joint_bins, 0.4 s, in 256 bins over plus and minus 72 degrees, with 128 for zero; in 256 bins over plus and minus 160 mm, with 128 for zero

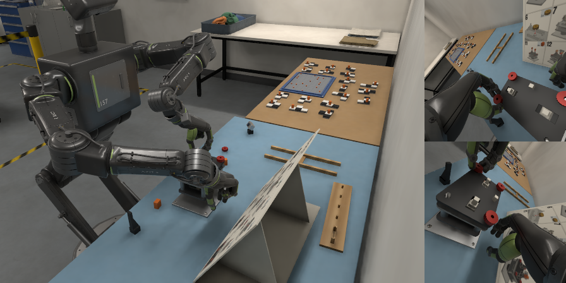R joints 81 29 -89 60 117 -63 -62, 581 -117 58, 0 1 -100, 11 99 1, 29, tips 15 25 125, 24 69 126, 6 69 126, -10 40 66, -21 39 60. L joints 105 -1 -107 90 86 -105 148, 454 -2 136, 1 0 -100, -47 -88 0, 21, tips 15 -29 125, 24 -65 126, 7 -65 126, -10 -40 66, -22 -40 59. Torso joints 375. Base. Camera 930 -748 673, -43 75 -50, 87 49 -2

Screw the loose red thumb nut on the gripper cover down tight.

128 128 128 128 128 128 128 78 128 128 128 128 128 128 128 128 128 128 128 128 128 128 128 124 127 131 125 128 123 133 11 128 121 126 127 132 126 128 131 126 128 128 127 129 128 126 128 128 128 128
